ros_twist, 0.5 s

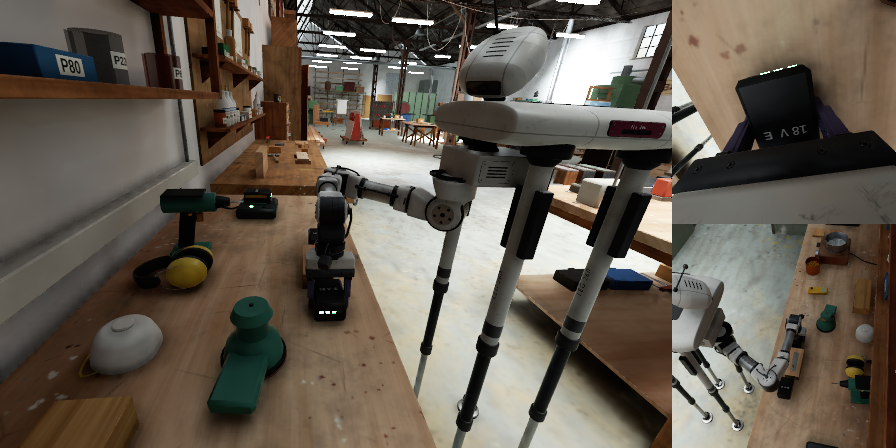R 600 195 19, 0 14 -99, 100 -1 0, 72. Camera 678 800 465, -13 -92 -37, -99 12 5

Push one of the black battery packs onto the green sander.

twist: {linear: {x: 0.002, y: 0.006, z: 0.096}, angular: {x: 0.00, y: 0.00, z: 0.00}}
gripper: {position: 0.062}
